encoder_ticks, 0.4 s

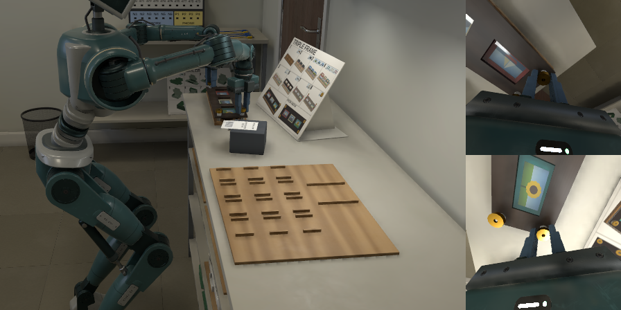R joints 105 4 -113 69 -67 76 129, 519 10 856, 0 0 -100, 94 34 0, 24. L joints 86 58 -84 85 -92 93 -131, 509 367 855, 0 0 -100, -38 92 0, 24. Torso joints 283. Base. Camera -161 -1840 1513, 30 87 -39, 95 -32 3
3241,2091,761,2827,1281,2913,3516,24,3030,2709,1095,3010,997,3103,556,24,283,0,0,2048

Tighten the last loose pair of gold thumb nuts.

3273,2077,707,2827,1338,2879,3892,39,3029,2708,1100,3011,998,3107,158,39,282,0,0,2048
